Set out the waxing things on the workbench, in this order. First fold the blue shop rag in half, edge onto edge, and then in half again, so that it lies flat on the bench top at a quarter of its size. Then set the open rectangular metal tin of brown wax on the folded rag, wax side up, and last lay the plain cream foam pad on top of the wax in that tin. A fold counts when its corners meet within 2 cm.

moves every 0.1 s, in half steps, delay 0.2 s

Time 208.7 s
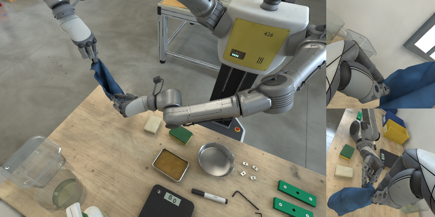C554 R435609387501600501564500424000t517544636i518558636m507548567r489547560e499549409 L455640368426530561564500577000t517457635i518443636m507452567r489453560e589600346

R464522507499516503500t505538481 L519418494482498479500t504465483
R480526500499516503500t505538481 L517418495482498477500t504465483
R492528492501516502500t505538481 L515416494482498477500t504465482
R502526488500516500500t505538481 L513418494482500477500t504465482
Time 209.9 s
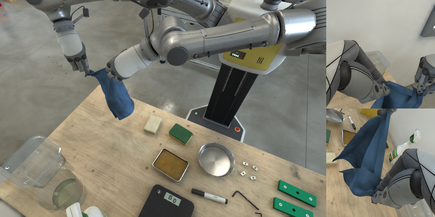C554 R429621385500600500540500408000t517544636i518557636m507548568r489547560e497555405 L460601364444570544562500578000t517457635i518443636m507452567r489453560e592559359

Rt499489499i499511500m500500507r500498509 Lt504464482
Rt498488499i499512499m500500504r500498507 Lt504464482
Rm500500502 Lt504464482
Rt499497500i499503500m500500502 Lt504464482
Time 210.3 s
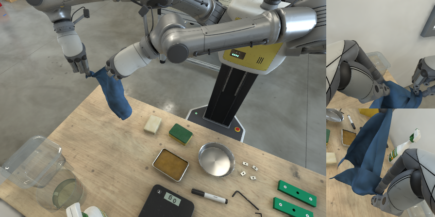C554 R429622385500600500540500408006t516535634i517567636m507547576r489544570e497555405 L460600364444570544562500578000t517457635i518443636m507452567r489453560e592559359

Ri500500501m500500502 Lt504465482
R495494504501504497500t499496500i499504500m500500502 Lt504464482
R480490513502510495500i500503500m500500502 Lt504464482
R463492520504516489500i500503500m500500502 Lt504465482
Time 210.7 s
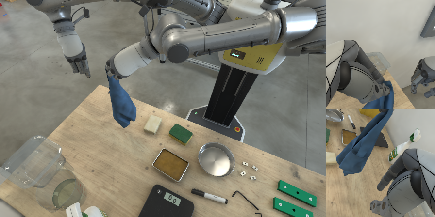C554 R428621385501600501539500408012t515531634i516571636m507547578r489543572e497556405 L460600364444570544562500578000t517457635i518443636m507452567r489453560e592559359

R454496524504522485500 Lt504465482
R457508521503526481500 Lt504465482
R471522514502530480500 Lt504465483
R485534504500532480500e465548511 Lt504465483
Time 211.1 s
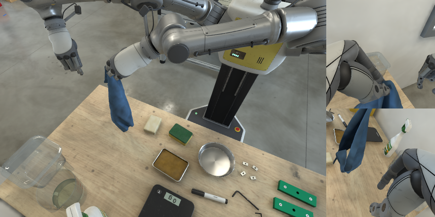C554 R420621388510599503527500404016t515528634i517573636m507547580r489543572e489560410 L460600364444570544562500578000t517457635i518443636m507452567r489453560e592559359

R493540499500532480500 Lt504465483
R496544500499532478500 Lt504465482
R492544501499532478500 Lt504465482
R493542503500530480500e477546503 Lt504465483
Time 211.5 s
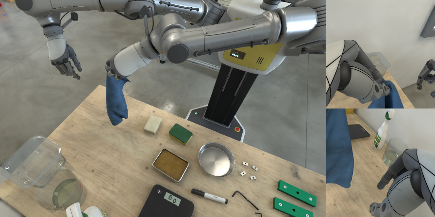C554 R417629389526597500505499400016t515528634i517573636m507547580r489543572e483568413 L460600364444570544562500578000t517457635i518443636m507452567r489453560e592559359

R494534502499524483500e483544501 Lt504465483
R498526501499518487500 Lt504465482
R500518500499514492500 Lt504465482
R503510501500510496500 Lt504465483
